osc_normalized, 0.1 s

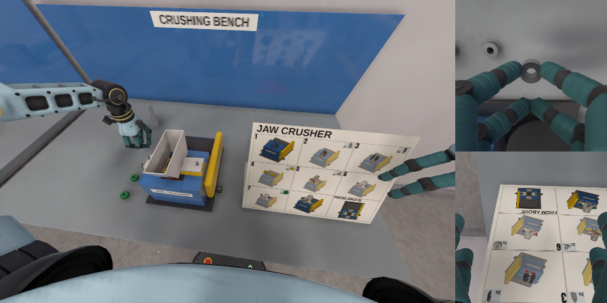R 284 -368 271, 0 0 -100, 0 100 0, 112, tips 19 -66 131, 19 66 131, -19 66 131, -19 -66 131. L 489 377 82, 0 0 -100, 100 -4 0, 14, tips 18 15 131, 19 -15 131, -19 -6 128, -19 6 128. Camera 127 7 546, 60 5 -80, 9 -100 0

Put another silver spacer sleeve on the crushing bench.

[0.000, 0.000, 0.000, 0.000, 0.000, 0.000, -1.00, 0.000, 0.000, 0.000, 0.000, 0.000, 0.000, 0.000, 0.000, 0.000, 0.000, 0.000, 0.000, 0.004, -0.007, -0.073, 0.000, 0.000, 0.000, 1.00, 0.000, 0.000, 0.000, 0.000, 0.000, 0.000, 0.000, 0.000, 0.000, 0.000, 0.000, 0.000]
